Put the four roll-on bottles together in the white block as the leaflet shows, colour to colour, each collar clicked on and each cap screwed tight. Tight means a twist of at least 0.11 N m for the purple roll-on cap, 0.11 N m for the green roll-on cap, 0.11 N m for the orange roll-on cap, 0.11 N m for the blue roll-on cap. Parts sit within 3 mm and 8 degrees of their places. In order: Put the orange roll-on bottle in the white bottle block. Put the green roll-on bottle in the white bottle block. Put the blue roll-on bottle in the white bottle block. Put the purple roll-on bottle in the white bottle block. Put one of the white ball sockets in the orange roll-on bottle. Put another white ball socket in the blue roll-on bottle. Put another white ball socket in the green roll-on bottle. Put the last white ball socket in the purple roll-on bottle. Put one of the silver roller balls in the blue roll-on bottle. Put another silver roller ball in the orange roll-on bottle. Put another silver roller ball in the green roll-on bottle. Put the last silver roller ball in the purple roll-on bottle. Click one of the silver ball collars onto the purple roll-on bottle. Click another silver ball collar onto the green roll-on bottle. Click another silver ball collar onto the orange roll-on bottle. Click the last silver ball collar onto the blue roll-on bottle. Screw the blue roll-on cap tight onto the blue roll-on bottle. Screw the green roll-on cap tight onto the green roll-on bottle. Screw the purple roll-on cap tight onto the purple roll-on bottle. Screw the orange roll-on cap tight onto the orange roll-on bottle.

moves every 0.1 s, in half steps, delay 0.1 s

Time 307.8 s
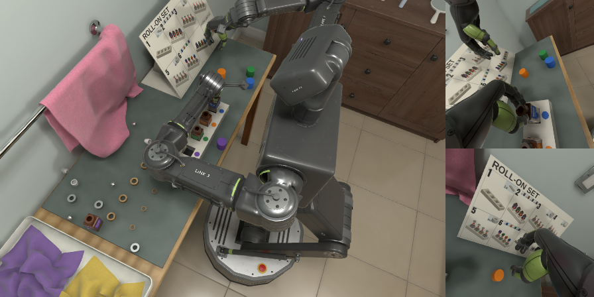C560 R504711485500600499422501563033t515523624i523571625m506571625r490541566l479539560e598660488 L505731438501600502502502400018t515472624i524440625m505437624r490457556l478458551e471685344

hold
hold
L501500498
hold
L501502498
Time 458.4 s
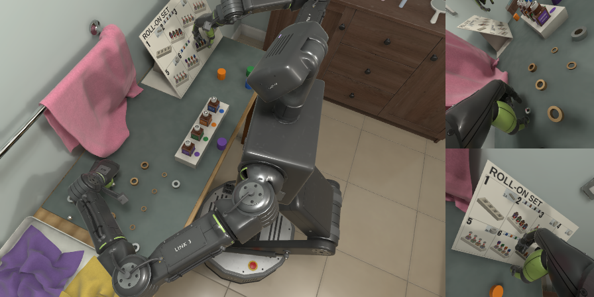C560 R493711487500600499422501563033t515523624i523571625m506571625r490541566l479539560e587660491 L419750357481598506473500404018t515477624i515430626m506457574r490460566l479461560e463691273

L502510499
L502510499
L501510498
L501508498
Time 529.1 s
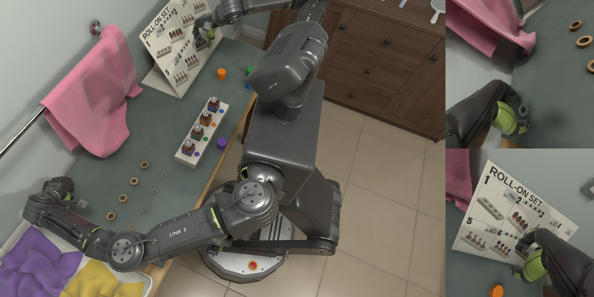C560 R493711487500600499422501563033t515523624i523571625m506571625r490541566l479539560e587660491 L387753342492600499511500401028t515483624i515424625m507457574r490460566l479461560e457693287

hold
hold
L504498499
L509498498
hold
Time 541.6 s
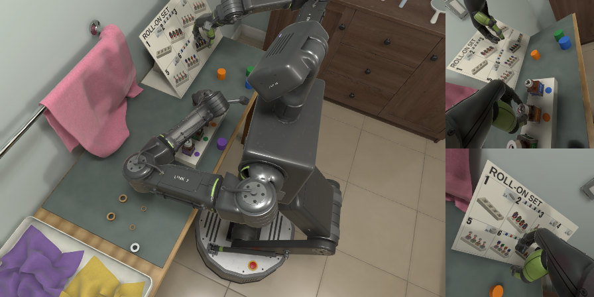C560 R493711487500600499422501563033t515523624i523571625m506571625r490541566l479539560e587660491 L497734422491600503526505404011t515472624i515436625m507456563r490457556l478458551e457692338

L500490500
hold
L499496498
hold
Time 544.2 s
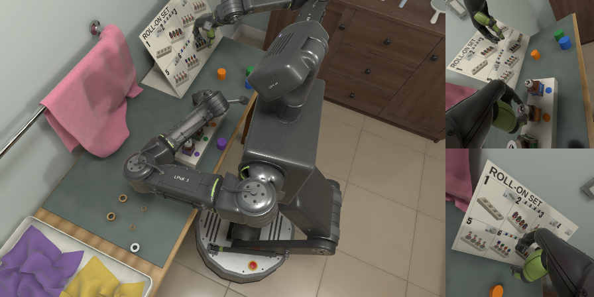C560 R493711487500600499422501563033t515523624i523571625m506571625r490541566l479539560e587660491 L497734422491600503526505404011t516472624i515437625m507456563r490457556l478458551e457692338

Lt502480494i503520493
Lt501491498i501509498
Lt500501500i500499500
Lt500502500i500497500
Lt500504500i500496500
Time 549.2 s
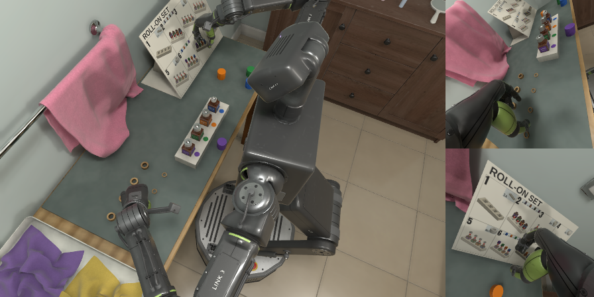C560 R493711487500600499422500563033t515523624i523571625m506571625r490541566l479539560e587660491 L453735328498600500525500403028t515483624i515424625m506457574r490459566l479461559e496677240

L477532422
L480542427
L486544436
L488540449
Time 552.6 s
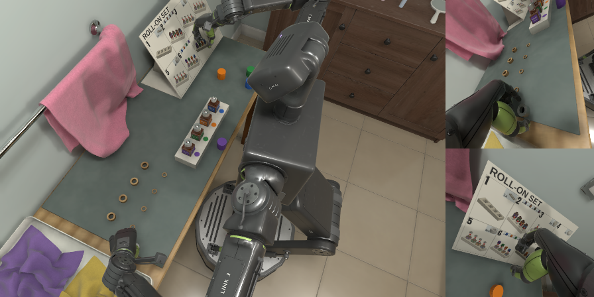C560 R493711487500600500422500563033t515523624i523571625m506571625r490541566l479539560e587660491 L446754303498600500524500403026t515482624i515425625m506457574r490459566l479461559e503676237

Lt500496500i500505500
Lt500497500i500505500
Lt500497500
Lt500497500i500505500
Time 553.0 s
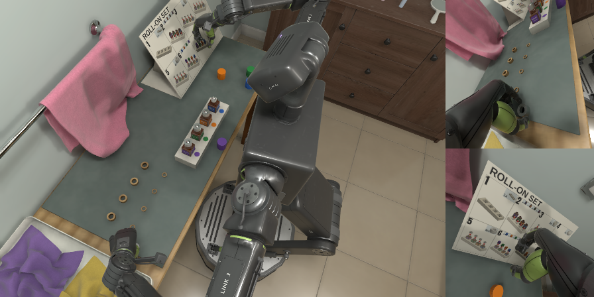C560 R493711487500600500422500563033t515523624i523571625m506571625r490541566l479539560e587660491 L446754303498600500524500403018t515477624i515431625m506457574r490459566l479461559e503676237

Lt500496500i500505500
Li500505500
Lt500496500i500505500
Lt500497499i500505498
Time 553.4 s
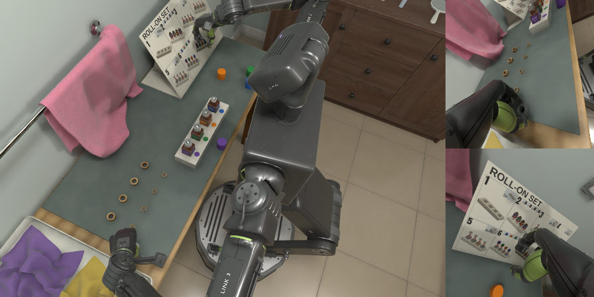C560 R493711487500600500422500563033t515523624i523571625m506571625r490541566l479539560e587660491 L446754303498600500524500403014t516474624i515435626m506457574r490459566l479461559e503676237

Lt500490498i501510497m500500498r500500498l500500498
Lt501484495i502516494m500500497r500500497l501500497
Lt501483495
Lt501483495i502516495m500500497r500500497l501499497
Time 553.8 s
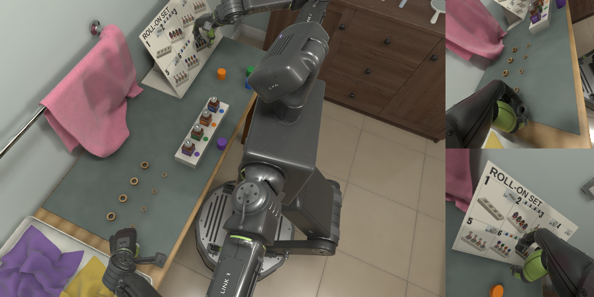C560 R493711487500600500422500563033t515523624i523571625m506571625r490541566l479539560e587660491 L446754303498600500524500403012t515473624i515437625m506457572r490459564l479461557e503676237

Lm500500497r500500497
Lm500500497l500500498
Li503516495m500500497r500500497l500500498
hold
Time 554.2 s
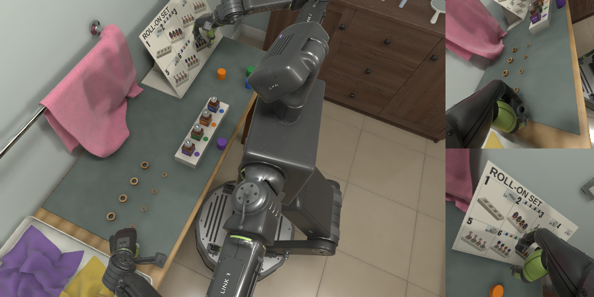C560 R493711487500600500422500563033t515523624i523571625m506571625r490541566l479539560e587660491 L446754303498600500524500403011t515473624i515437625m506457569r490459561l479460554e503676237

Lm500500497r500499497l500499498
hold
Lt502484496m500500497r499499498l500499498
hold
hold
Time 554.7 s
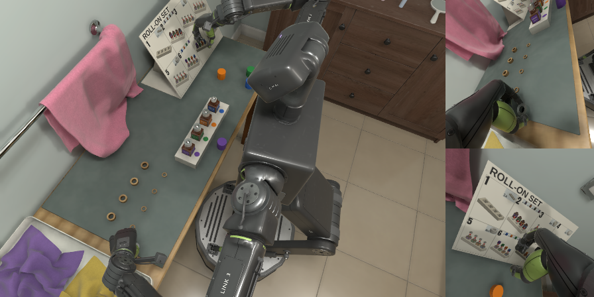C560 R493711487500600500422500563033t515523624i523571625m506571625r490541566l479539560e587660491 L446754303498600500524500403011t515473624i516437625m506457565r490458557l479459552e503676237

L499490502m500499499r500499499l500499499
L500480506
L499464512
L497452518
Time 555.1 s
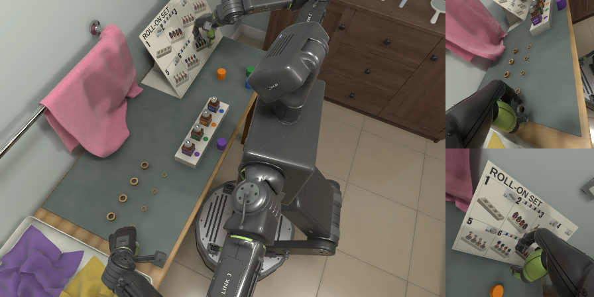C560 R493711487500600500422500563033t515523624i523571625m506571625r490541566l479539560e587660491 L446751304498600500524500403012t515473624i516437625m506456563r490458556l478458551e503675237

L500450531
L507454545
L513466559
L518480567
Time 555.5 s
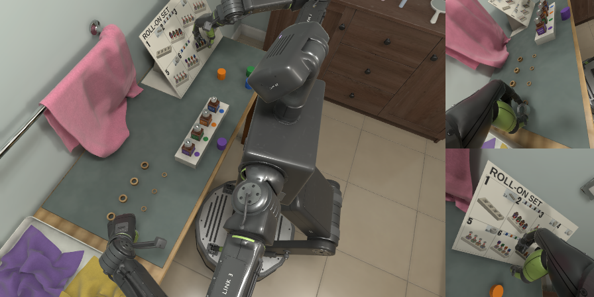C560 R493711487500600500422500563033t515523624i523571625m506571625r490541566l479539560e587660491 L446741312498600500524500403012t515473624i516437625m506456563r490458556l478458550e503675237

L520484573
L520484575e456508519
L518482575
L516480574
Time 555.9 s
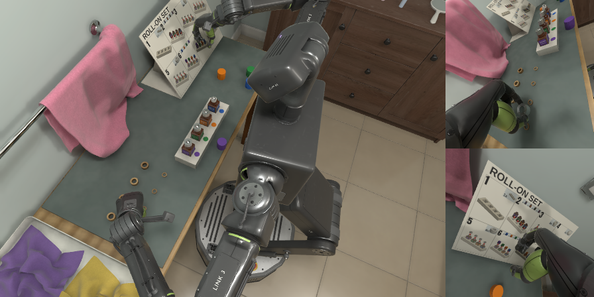C560 R493711487500600500422500563033t515523624i523571625m506571625r490541566l479539560e587660491 L450738328498600499524500403012t515473624i516437625m506456563r490458556l478458550e495677241

L516484574t503484496m500499499r500499500
L514486574
L516488572
L519488571
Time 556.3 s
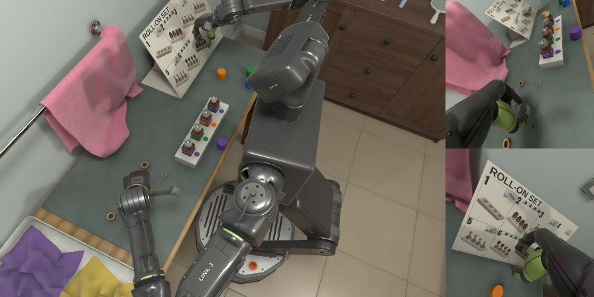C560 R493711487500600500422500563033t515523624i523571625m506571625r490541566l479539560e587660491 L454734344498600499524500403012t516473624i516437625m506455562r490457556l478458550e484680248

L519486571
L515484570
L513482569
L511484569
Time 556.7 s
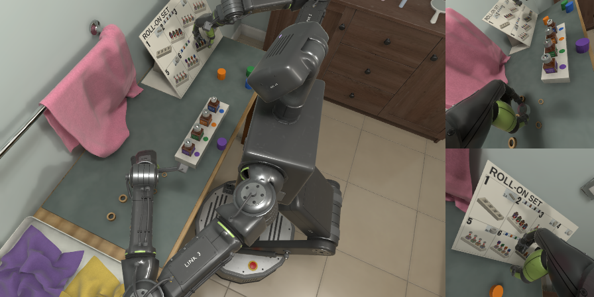C560 R493711487500600500422500563033t515523624i523571625m506571625r490541566l479539560e587660491 L457732360498600499524500403012t516473624i516437625m506455562r490457556l478458550e471684259

L513484569
L515484568e457500569
L520488567
L524492568
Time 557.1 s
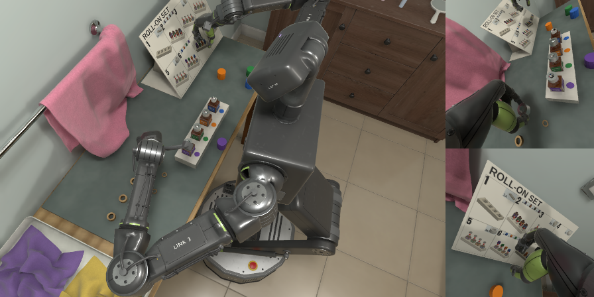C560 R493711487500600500422500563033t515523624i523571625m506571625r490541566l479539560e587660491 L460728375498600499524500403012t516473624i516437625m506455562r490457556l478458550e461685274

L530494566502498501500
L535496563
L539496564
L537496563
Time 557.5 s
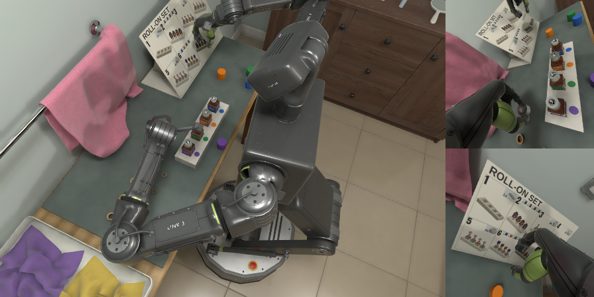C560 R493711488500600499422501563033t515523624i523571625m506571625r490541566l479539560e587660491 L467728390498600500525500403012t516473624i516437625m506455562r490457556l478458550e455687290

L537494563e487496583
L537492563500498500500
L535492563
L535494563
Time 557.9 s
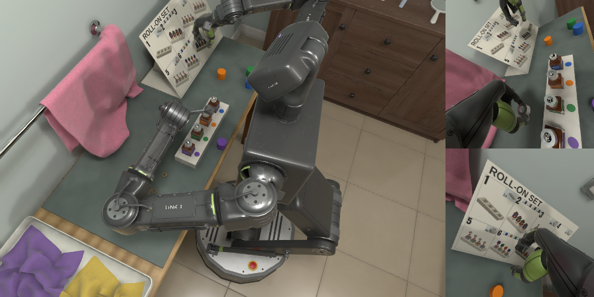C560 R493711488500600499422501563033t515523624i523571625m506571625r490541566l479539560e587660491 L474727405499600499526500403012t516473624i516437625m506455562r490457556l478458550e452687308

L535494563
L535492565502498501500
L537492565
L538492561e517488579
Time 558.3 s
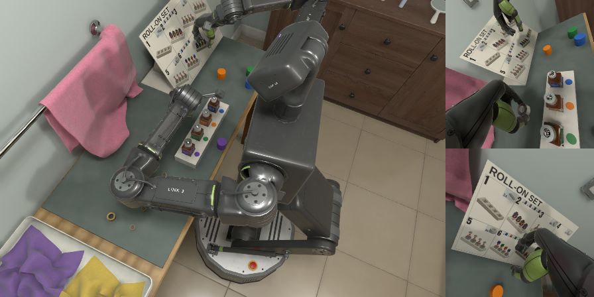C560 R493711487500600499422501563033t515523624i523571625m506571625r490541566l479539560e587660491 L482726419499600500526500404012t516473624i516437625m506455562r490457556l478458550e453687326

L540492560e517466577
L545494559e522464574
L554498547502498501500
L563502535
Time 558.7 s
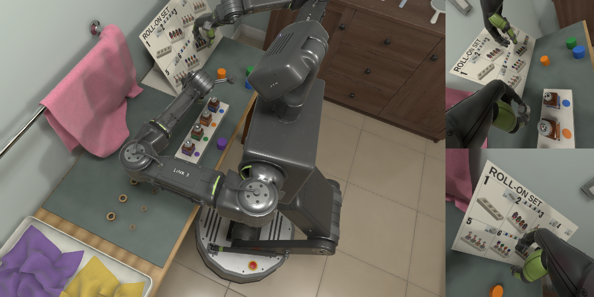C560 R493711488500600499422500563033t515523624i523571625m506571625r490541566l479539560e587660491 L491725433498600500527500404012t516473624i516437625m506455562r490457556l478458550e456682342

L561504526
L552504522
L532506512
L515508504
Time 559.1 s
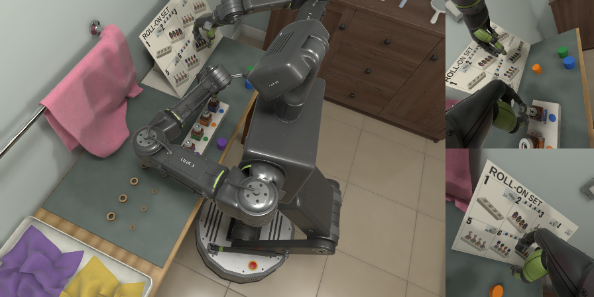C560 R493711488500600499422501563033t515523624i523571625m506571625r490541566l479539560e587660491 L503726439498600500527500404012t516473624i516437625m506455562r490457556l478458550e462683353

L504508499500500500500
L501508498e505514505
L501510498
L501510498
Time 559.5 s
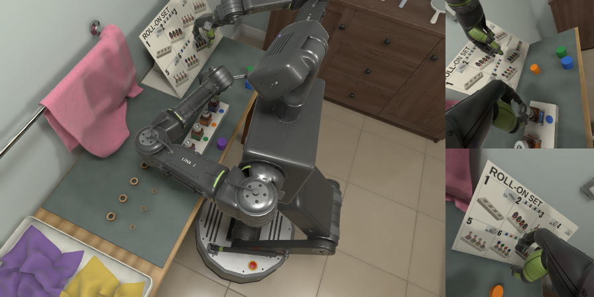C560 R493711487500600499422501563033t515523624i523571625m506571625r490541566l479539560e587660491 L504729439498600500528500404012t516473624i516437625m506455562r490457556l478458550e464685354

L501506498
L499504498t501484495
L499502498
hold
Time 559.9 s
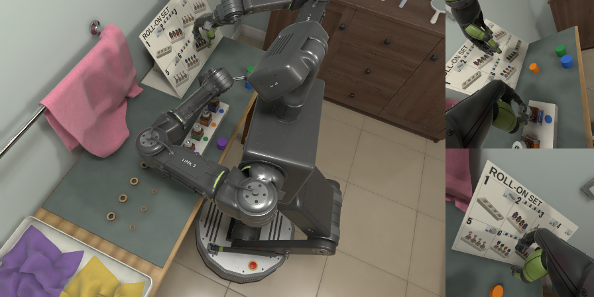C560 R493711487500600499422500563033t515523624i523571625m506571625r490541566l479539560e587661491 L504730439498600500528500404012t516472624i516437625m506455562r490457556l478458550e464686354

hold
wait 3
L502496494
hold
hold
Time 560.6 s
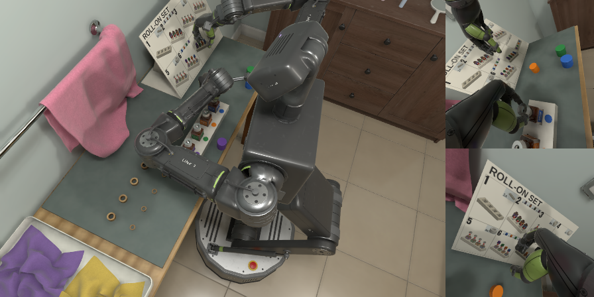C560 R493711487500600499422501563033t515523624i523571625m506571625r490541566l479539560e587661491 L504730439498600500528500404012t516472624i516436625m506455562r490457556l478458550e464686354

hold
L501500496
L501502496
L502502494
hold
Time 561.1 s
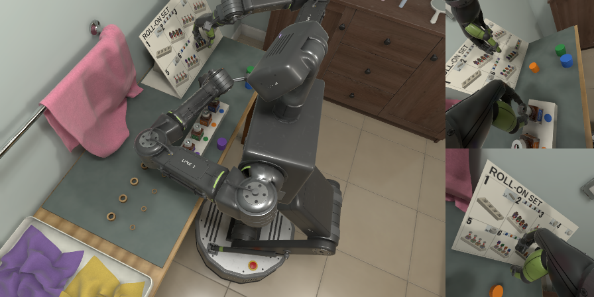C560 R493711487500600499422501563033t515523624i523571625m506571625r490541566l479539560e587661491 L504731439498600500528500404012t516472624i516436625m506455562r490457556l478458550e463687354

L499498496
hold
L501498498
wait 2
L502498501
